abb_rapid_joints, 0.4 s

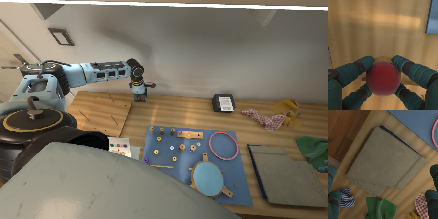R joints 88 94 -90 113 90 -88 -41, 378 -440 322, 0 0 -100, 50 87 1, 112, tips 19 -66 131, 19 66 131, -19 66 131, -19 -66 131. L joints 55 66 -77 91 76 -71 51, 456 374 153, 0 -1 -100, -91 -42 0, 19, tips 20 17 129, 19 -18 130, -19 -16 130, -19 17 131. Torso joints 843. Base. Head 29 57. Camera 114 33 750, 47 26 -84, 48 -88 0
T_ROB_R: MoveAbsJ [88.2,94.3,-89.8,113.1,89.6,-88.1,-41.4], vmax, fine, tool0;
T_ROB_R: g_MoveTo 111.7;
T_ROB_R: Set_thumb [18.6,-65.9,131.1];
T_ROB_R: Set_index [18.6,65.7,131.2];
T_ROB_R: Set_middle [-18.6,65.7,131.2];
T_ROB_R: Set_ring [-18.6,-65.7,131.2];
T_ROB_L: MoveAbsJ [55.2,66.2,-77.4,91.3,75.8,-70.6,50.7], vmax, fine, tool0;
T_ROB_L: g_MoveTo 18.7;
T_ROB_L: Set_thumb [19.6,17.0,129.2];
T_ROB_L: Set_index [18.6,-17.9,130.2];
T_ROB_L: Set_middle [-18.6,-16.2,130.3];
T_ROB_L: Set_ring [-18.6,16.8,130.8];
Set_torso [843.5];
Set_base [0.0,0.0,0.0];
Set_head [28.6,57.3];

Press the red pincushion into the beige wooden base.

T_ROB_R: MoveAbsJ [88.2,94.3,-89.8,113.1,89.6,-88.2,-41.4], vmax, fine, tool0;
T_ROB_L: MoveAbsJ [52.1,73.8,-75.8,86.3,81.1,-66.9,37.8], vmax, fine, tool0;
T_ROB_L: g_MoveTo 3.8;
T_ROB_L: Set_thumb [17.9,0.9,123.0];
T_ROB_L: Set_index [20.6,11.2,116.1];
T_ROB_L: Set_middle [-16.6,14.8,112.3];
T_ROB_L: Set_ring [-16.6,-17.2,109.8];
Set_base [-0.1,0.0,0.0];
Set_head [28.6,57.2];
